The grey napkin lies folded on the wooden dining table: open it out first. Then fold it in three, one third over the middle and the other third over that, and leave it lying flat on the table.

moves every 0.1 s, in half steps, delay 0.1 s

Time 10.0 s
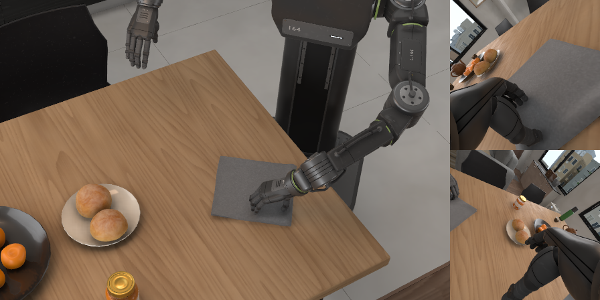C547 R466801608500600500474500404080t513490603i518589604m503590605r489590602l476588586e458777702 L544865540499600501599502484052t512493604i518429606m503428605r490428602l477426592e624813579

L488454519499480501500t500488500i500511500m500512500r500512500l500512500
R503498503 L481452527500472500500t500499500i500501500m500501500r500505500l500504500e525464492
L477458537500464500500t501487498i500507499m500503499r500506500l500504500e520458490
L471464542500458500500t500499500i500504500m500503500r500502500l500502500
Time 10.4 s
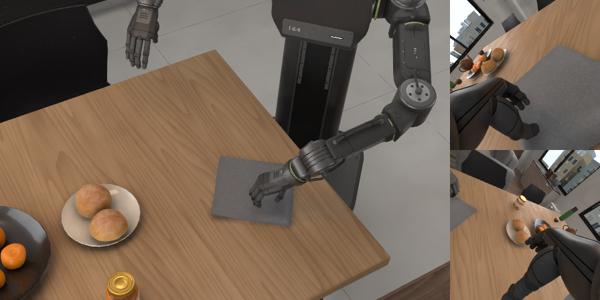C547 R467801608500600500474500404080t513490603i518589604m503590605r489590602l476588586e458777702 L542859543499600500600501495035t512484605i518437606m503437605r490439602l477438592e628809578

L469470546500454500500t500497500r500502500
L469474546501452501500t501492499i500505499m500503500
L469480546501450501500t500499500i500501500m500501500
L469484546501450501500i500499500
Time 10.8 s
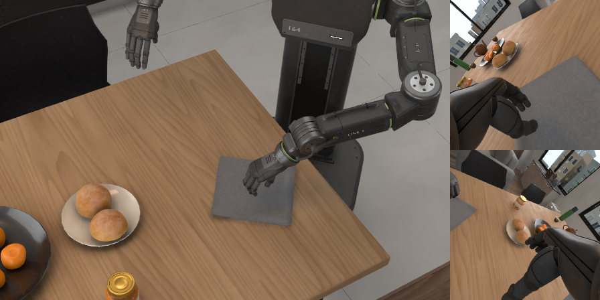C547 R466801608500600501474501404080t513490603i518589604m503590605r489590602l476588586e458777701 L536855549499600499598501520020t513476604i518444605m503442605r490442602l477440592e630802577

L469488546501450501500
L470490545501450501500
L472494544500450500500e462480502
L472496544500450500500
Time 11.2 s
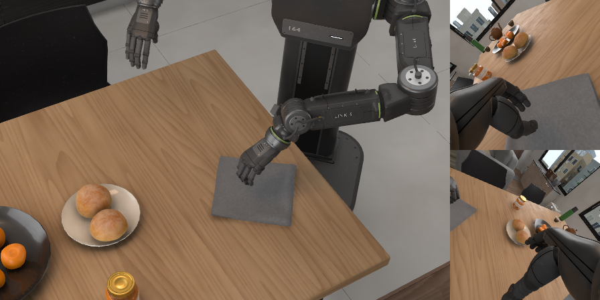C547 R466801608500600500474500404080t513490603i518589604m503590605r489590602l476588586e458777701 L531853556499600500589501546024t513479604i518442605m503442605r490442602l477440592e627798576

L472500544500450500500
L472500544499450501500
L473502542499450501500
L473506542499452501500
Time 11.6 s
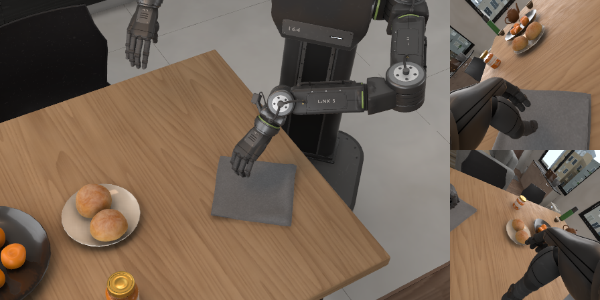C547 R466801608500600500474500404080t513490603i518589604m503590605r489590602l476588586e458777701 L526853564500600499570501571024t513479604i518442605m503442605r490442602l477440592e618796578

L475510544500452500500
L476512543500452500500e431500519
L479514540500454500500e435498520
L481514536500456500500e436498522
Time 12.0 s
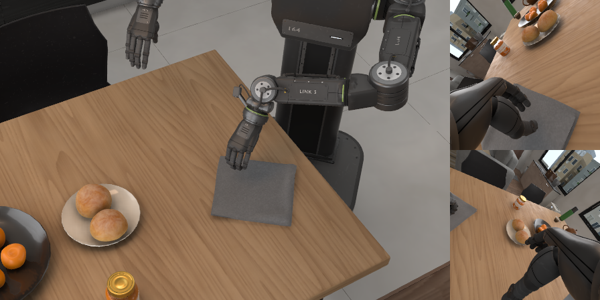C547 R466801608500600500474500404080t513490603i518589604m503590605r489590602l476588586e458777701 L522855570500600500552500585024t513479604i518442605m503442605r490442602l477440592e611797579

L484514530500462500500
L487514528500470500500
L492510521500478500500
L495508515500484500500
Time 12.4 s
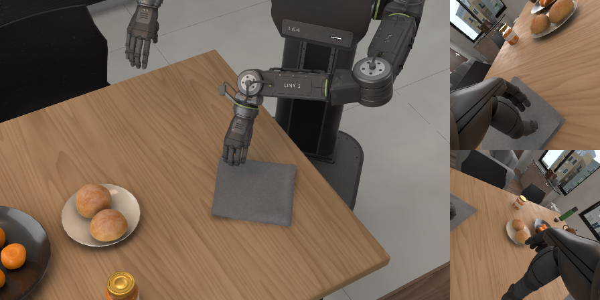C547 R466801608500600500474500404080t513490603i518589604m503590605r489590602l476588586e458777701 L519857574500600500533500594024t513479604i518442605m503442605r490442602l477440592e602798582

L497504508
hold
hold
hold
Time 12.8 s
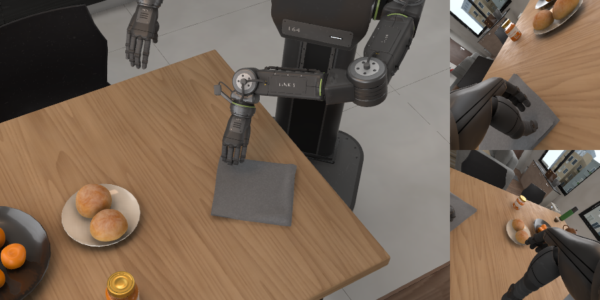C547 R466801608500600500474500404080t513490603i518589604m503590605r489590602l476588586e458777701 L519858576500600500528500596024t513479604i518442605m503442605r490442602l477440592e599799584

L503512500
L504524499
L506532500
L507534499
L506526500e503530503
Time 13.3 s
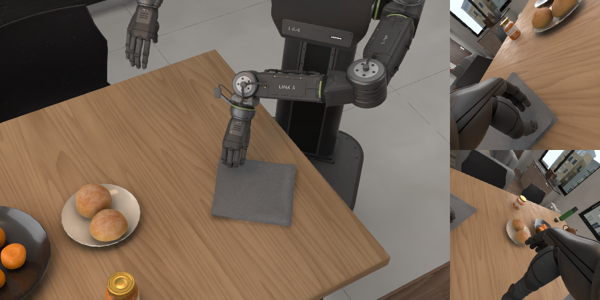C547 R466801608500600500474500404080t513490603i518589604m503590605r489590602l476588586e458777701 L519861575500600500528500596024t513479604i518442605m503442605r490442602l477440592e599801584

L504518499e503530503
hold
hold
L503502500
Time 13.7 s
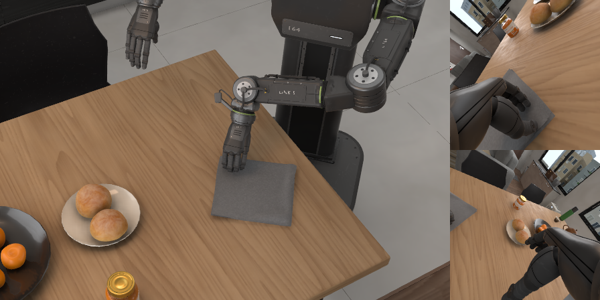C547 R466801608500600500474500404080t513490603i518589604m503590605r489590602l476588586e458777701 L519865575500600500528500596024t513479604i518442605m503442605r490442602l477440592e600805584

hold
hold
Lt500496500i500505500m500505500r500505500l500505500
hold
Lt500496500i500505500m500505500r500505500l500505500
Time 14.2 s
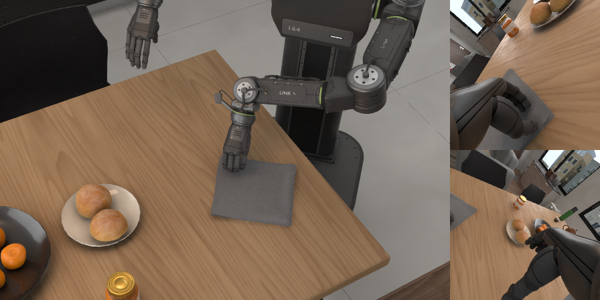C547 R467801608500600500474500404080t513490603i518589604m503590605r489590602l476588586e458777701 L519865575500600500528500596019t513477604i518445605m503445605r490445602l477444592e600805584

Lt500496500i500505500m500505500r500505500l500505500
Lt500496500i500505500m500505500r500505500l500505500
Lt500496500i500506500m500505500r500506500l500505500
Lt500496500i500506500m500505500r500506500l500505500
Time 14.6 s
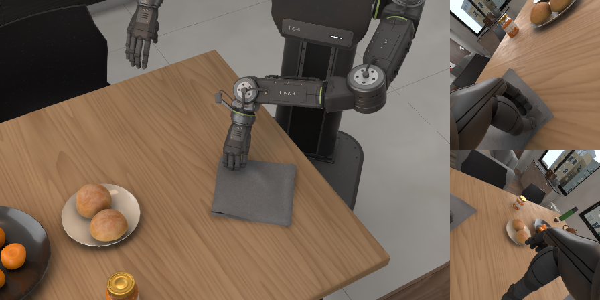C547 R467801608500600500474500404080t513490603i518589604m503590605r489590602l476588586e458777701 L519865575500600500528500596010t513474604i518451606m503451605r490451602l477450592e600805584

Lt500495500i500506500m500505500r500506500l500505500
Lt500495500i500507499m500505500r500506500l500505500
Lt500494500i500507499m500506500r500506500l500506500
Lt500494499i500506498m500506499r500505499l500506500
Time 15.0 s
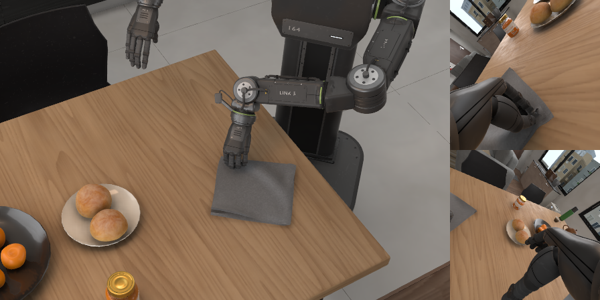C547 R467801608500600500474500404080t513490603i518589604m503590605r489590602l476588586e458777701 L519865575500600500528500596000t513470605i518458606m503457606r489459603l476456592e600805584

Lt500493499m500505499
Lt500494498m500502499
Lt500493498i499503499m500502499
Lt501492498
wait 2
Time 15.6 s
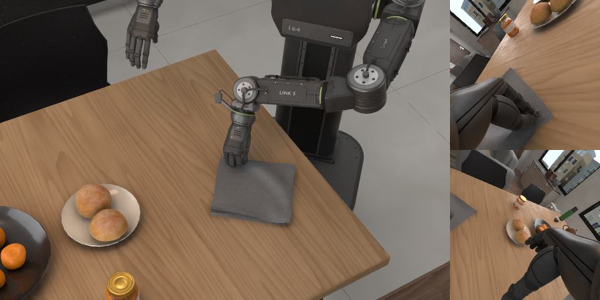C547 R467801608500600500474500404080t513490603i518589604m503590605r489590602l476588586e458777701 L519865575500600500528500596000t512470605i517459605m503459606r489462602l477460592e600805584

L503496500
L504486499497500500500
L504472496e502472496
L507458493496500501500t501493498e505460493
L512450489e510454491
Re501494501 L516448485e515458490
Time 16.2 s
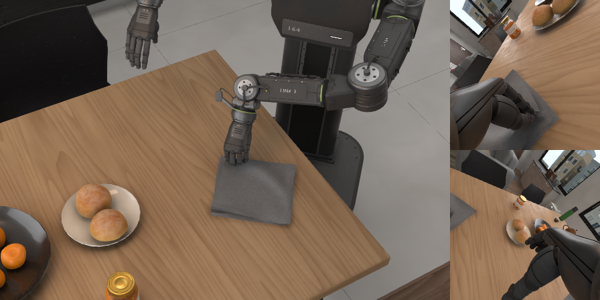C547 R466801608500600500474500404080t513490603i518589604m503590605r489590602l476588586e458777701 L520862574500600499528501596000t512469605i517459605m503459606r489462602l477460592e600802584

L515456484e515462492
L514466485e510466494
L510478491
hold
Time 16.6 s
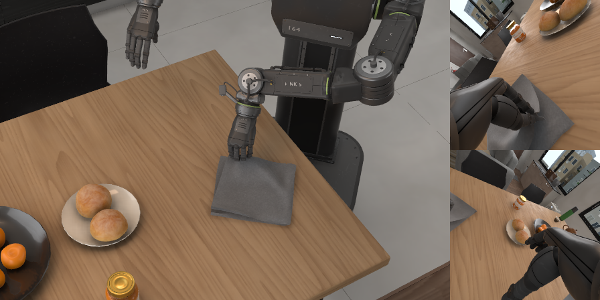C547 R467801608500600500474500404080t513490603i518589604m503590605r489590602l476588586e459776702 L522855572499600498528502596000t512469605i517459605m503460606r489462602l477460592e603795582

hold
hold
hold
hold
L501500501
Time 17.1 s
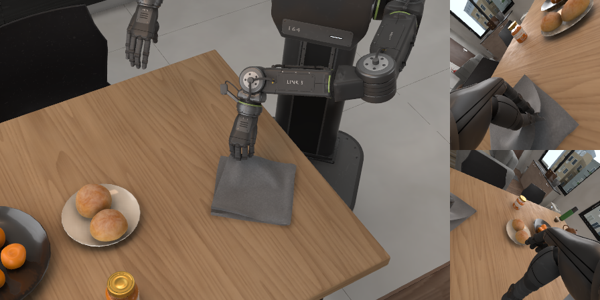C547 R466801608500600500474500404080t513490603i518589604m503590605r489590602l476588586e459776702 L522853571500600498528502596000t512469605i517459605m503460606r489462602l477460592e603794582

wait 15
L503496500
L509486492499504501500t501489497i500506498m501503499e509476498
L517472483499508501500t502485495i499509497m501504498e517454495
L527456468499516501500t502484495e533432492
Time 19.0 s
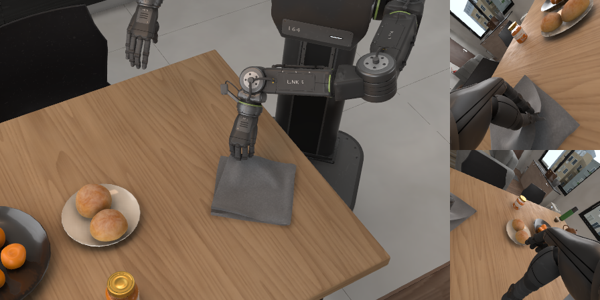C547 R466801608500600500474500404080t513490603i518589604m503590605r489590602l476588586e459776702 L523852570499600497530503595000t512469605i518459605m504460606r489462602l477460592e604791582

L538446455499520501500e547430490
L550454439499528501500e573456483
L562468429500532500500e589482480
L570486419500536500500
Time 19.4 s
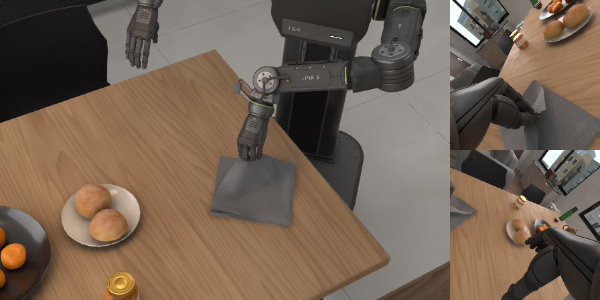C547 R466801608500600500474500404080t513490603i518589604m503590605r489590602l476588586e459776702 L528846563499600497540504591000t512468605i517458605m504459606r489462602l477460592e611783580

L573498419500536500500
L569510428500532500500
L559514440500526500500
L545516454499520501500
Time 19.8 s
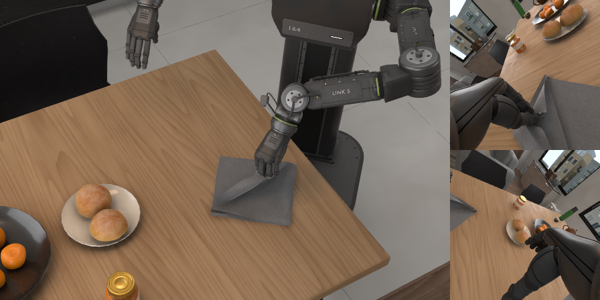C547 R467801608500600500474500404080t513490603i518589604m503590605r489590602l476588586e459776702 L540846549498600497558503581000t512468605i517458605m504459606r489462602l477460592e629785577

L532514469499514501500
L521508481
hold
hold
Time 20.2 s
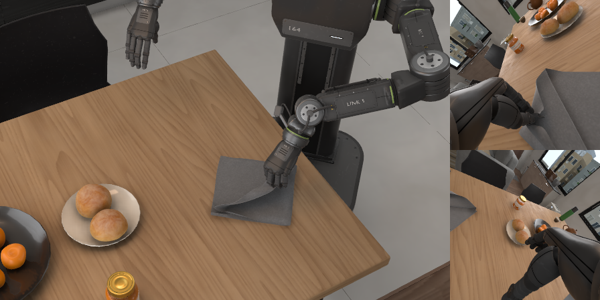C547 R467801608500600500474500404080t513490603i518589604m503590605r489590602l476588586e459776702 L544848545498600497563504577000t512468605i517458605m504459606r489462602l477460592e633786577

hold
hold
hold
hold
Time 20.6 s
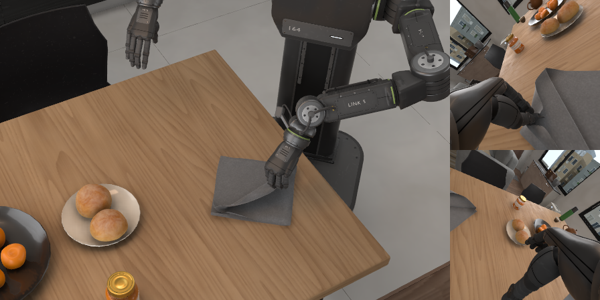C547 R466801608500600500474500404080t513490603i518589604m503590605r489590602l476588586e459776702 L544848545498600497563504577000t512468605i517458605m504459606r489462602l477460592e633786577

hold
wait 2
R504500502499500499500
R511502498496504490500
R525504492493508477500e497510497
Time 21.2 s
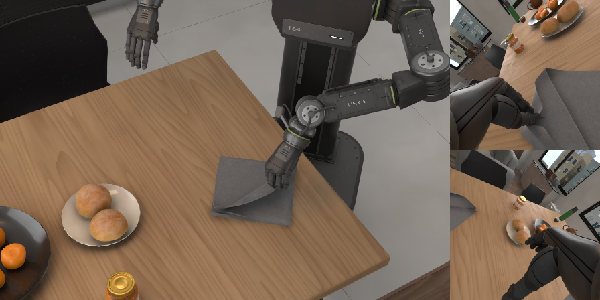C547 R467801607501600500474500404080t513490603i518589604m503590605r489590602l476588586e459776702 L544848545498600497563504577000t512468605i517458605m504459606r489462602l477460592e633786577

R541506483487512458500e497512497
R558506472482518438500e495522497
R577500463481526418500e491534492
R589490456482534396500
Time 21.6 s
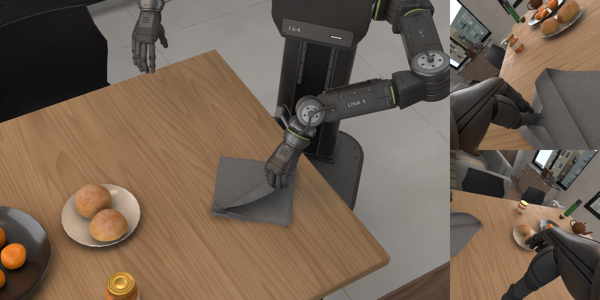C547 R474802604524597492467501406080t513490603i518589604m503590605r489590602l476588586e458778702 L544848545498600497563504577000t512468605i517458605m504459606r489462602l477460592e633786577

R599476449485540374500
R601458442492544352500e487552477
R596440439501548333500e488554471
R580424434514550314500
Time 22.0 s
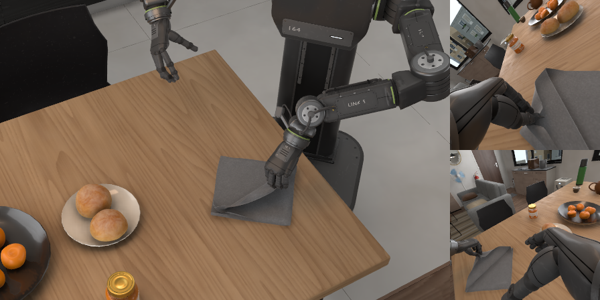C547 R491798595576559475454523414080t513490603i518589604m503590605r489590602l476588586e456784700 L544848545498600497563504577000t512468605i517458605m504459606r489462602l477460592e633786577

R559416428529550298500e490560458
R536418423545546286500e490556450 Le496498501
R509434417560542275500e491552441
R491462409574534271500e494546433
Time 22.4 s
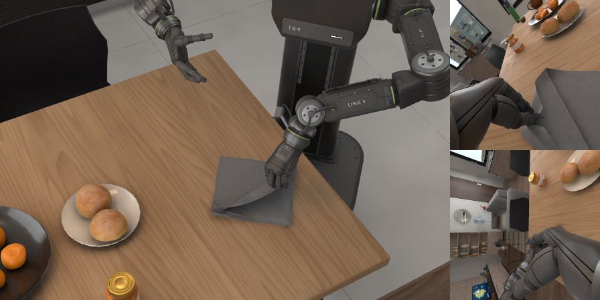C547 R501782583582468452489573432080t513490603i518589604m503590605r489590602l476588586e455794693 L544848545498600497563504577000t512468605i517458605m504459606r489462602l477460592e633786577

R480502403586528266500
R480544400596524268500
R491582406600524272500
R512612420602524281500e506512414
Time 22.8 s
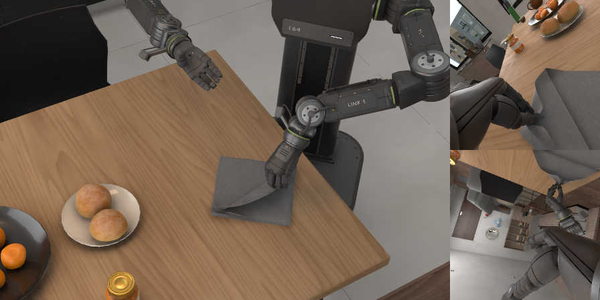C547 R495781566501442419575555462080t513490603i518589604m503590605r489590602l476588586e454801682 L544848545498600497563504577000t512468605i517458605m504459606r489462602l477460592e633786577

R535636437603528293500e508504415
R553648458602536308500e511496416
R566654481601544325500e515486414
R573654504598554343500e518484417
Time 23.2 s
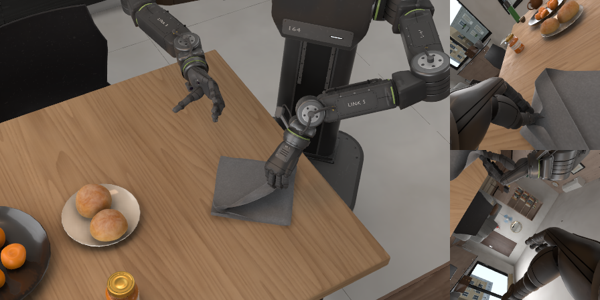C547 R498804555461522411586474456080t513490603i518589604m503590605r489590602l476588586e455803669 L544848545498600497563504577000t512468605i517458605m504459606r489462602l477460592e633786577

R572646527593562364500e519478425
R565632543587568387500e520478432
R556616554577572410500e519474437
R545598559571572429500e520470442
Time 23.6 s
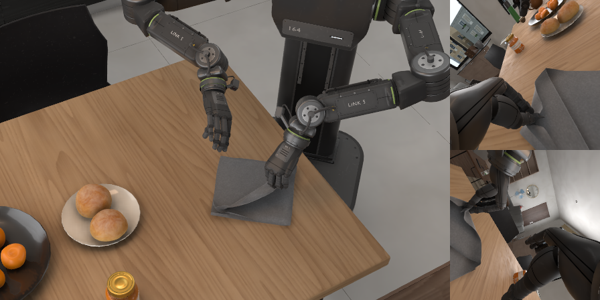C547 R509830560479584450535459416080t513490603i518589604m503590605r489590602l476588586e458800657 L544848545498600497563504577000t512468605i517458605m504459606r489462602l477460592e633786577

R533582561561568448500e520470450 Le497504500
R522566558552562462500e517474458
R515550553541554474500e515478465
R509536543532544485500e513482472 Le497502500
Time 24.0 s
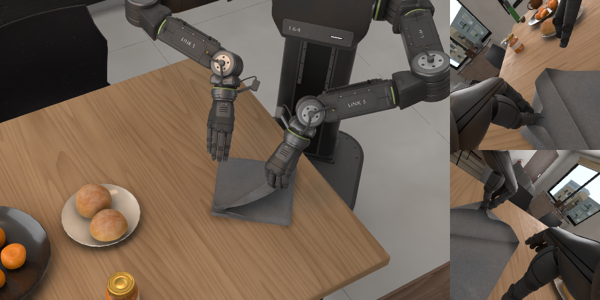C547 R515845571497599489488489401080t513490603i518589604m503590605r489590602l476588586e461795648 L544848545498600497563504577000t512468605i517458605m504459606r489462602l477460592e633786577

R505522533522532491500e510488478
R503512521513518497500e509490486
hold
R501502504503504500500
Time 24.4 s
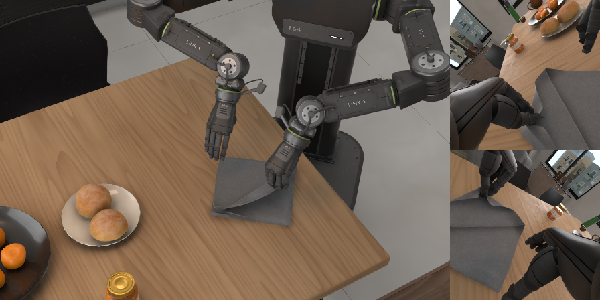C547 R515848576500600499474499403080t513490603i518589604m503590605r489590602l476588586e462793646 L544848545498600497563504577000t512468605i517458605m504459606r489462602l477460592e633786577

R501500501
hold
hold
hold
hold
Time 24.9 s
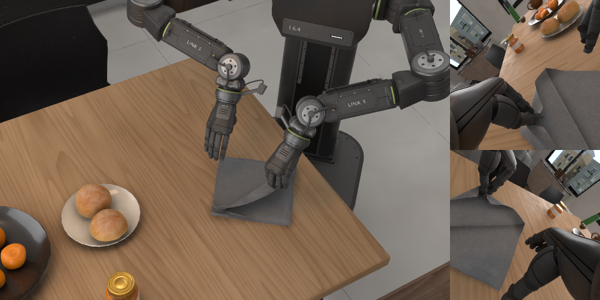C547 R515848576500600500473500404080t513490603i518589604m503590605r489590602l476588586e463793645 L544848545498600497563504577000t512468605i517458605m504459606r489462602l477460592e633786577

hold
R503498503
hold
R503496503
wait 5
R506508500t500505501i500495501m500494500r500494500l500496502
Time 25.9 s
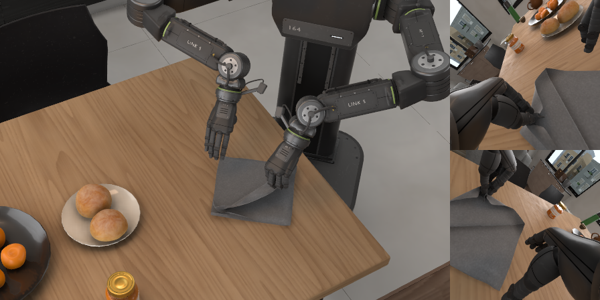C547 R516848576500600500473500404080t513490603i518589604m503590605r489590602l476588586e463793645 L544848545498600497563504577000t512468605i517458605m504459606r489462602l477460592e633786577

R508518500t500511501i500489501m500489500r500489500l500492504
R511530498t500511501i500487501m500488500r500488500l500492504
R513538499t500512500i500489500m500488500r500488500l500494503
R514544498t500511500i500489500m500488500r500488500l501492502
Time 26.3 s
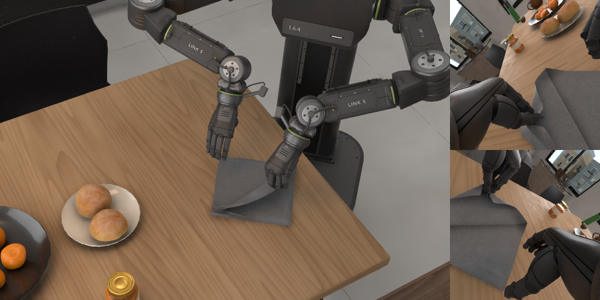C547 R517852576500600500473500404061t513502605i518575606m503576605r490576602l476580590e463795644 L544848545498600497563504577000t512468605i517458605m504459606r489462602l477460592e633786577

R514544498t500512500i500489500m500488500r500488500l501490502
R513536499t500512500i500489500m500488500r500488500l500489501
R510526499t500511500i500490500m500490500r500493500l500488500
Ri500494500m500495500r500495500l500491500
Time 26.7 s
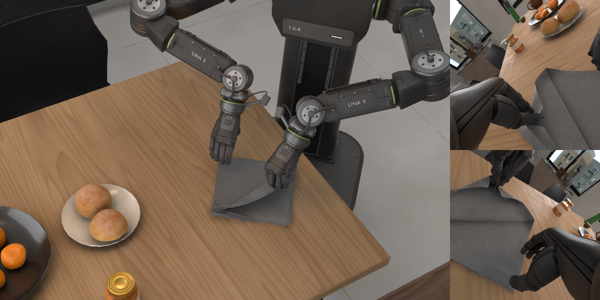C547 R518858575500600500473500404035t513515605i518563606m503563605r490563602l477568592e465798642 L544848545498600497563504577000t512468605i517458605m504459606r489462602l477460592e633786577

R504506502t500503500i500497500m500497500r500496500l500496500
Ri500497500r500497500l500498500
Rt500507498i500495499m500497499
Rt500501500i500500499m500499500
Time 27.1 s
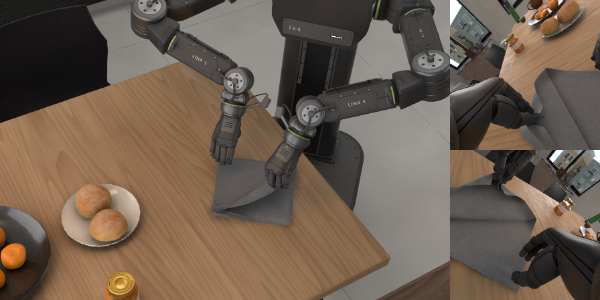C547 R519859575500600500473500404025t513520605i518557606m503558605r490558602l477561592e465799642 L544848545498600497563504577000t512468605i517458605m504459606r489462602l477460592e633786577

Ri500502500
hold
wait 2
R501510501
R501522501
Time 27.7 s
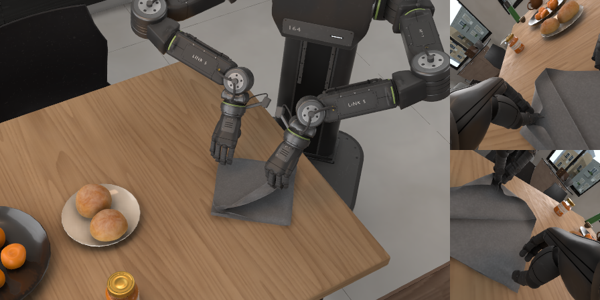C547 R519859575500600500473500404024t513521605i518558605m503558605r490558602l477560592e465799642 L544848545498600497563504577000t512468605i517458605m504459606r489462602l477460592e633786577

R501530501
R501532501
R501526501
R501518501
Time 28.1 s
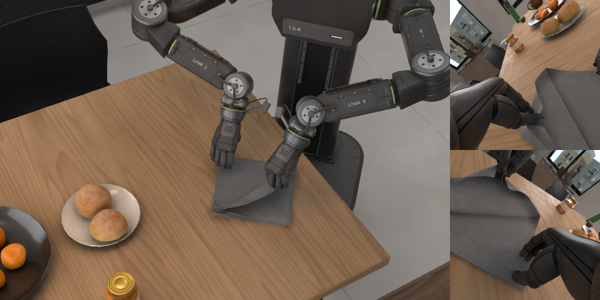C547 R519864575500600500473500404024t513521605i518558605m503558605r490558602l477560592e465801641 L544848545498600497563504577000t512468605i517458605m504459606r489462602l477460592e633786577

hold
R501504501
Re500496497
hold
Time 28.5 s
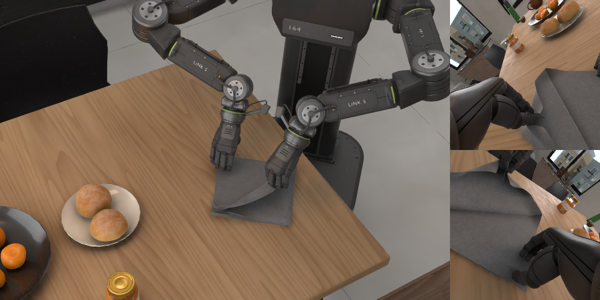C547 R519865575500600500473500404024t513521605i518558605m503558605r490558602l477560592e466802641 L544848545498600497563504577000t512468605i517458605m504459606r489462602l477460592e633786577

hold
hold
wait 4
Rt500505500i500495500m500495500r500495500l500495500
hold
